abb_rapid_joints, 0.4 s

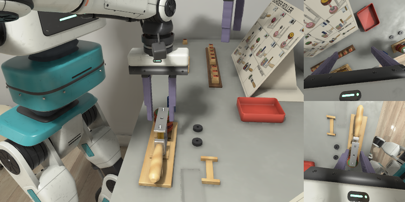R joints 111 15 -108 102 -73 74 -30, 402 -20 915, 1 0 -100, -93 -36 -1, 42. L joints 96 58 -73 92 -85 112 -144, 466 348 1031, 0 0 -100, 0 -100 0, 128. Torso joints 325. Base. Camera 665 -502 1272, -44 74 -50, 87 49 -4
T_ROB_R: MoveAbsJ [110.5,15.1,-108.5,102.1,-73.1,73.8,-30.0], vmax, fine, tool0;
T_ROB_R: g_MoveTo 42.1;
T_ROB_L: MoveAbsJ [96.4,57.9,-73.1,92.1,-85.4,112.1,-144.3], vmax, fine, tool0;
T_ROB_L: g_MoveTo 128.0;
Set_torso [325.4];
Set_base [0.0,0.0,0.0];

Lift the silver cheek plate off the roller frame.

T_ROB_R: MoveAbsJ [108.9,14.9,-109.7,102.1,-74.5,72.6,-29.4], vmax, fine, tool0;
T_ROB_R: g_MoveTo 23.1;
Set_base [-0.2,0.0,0.0];
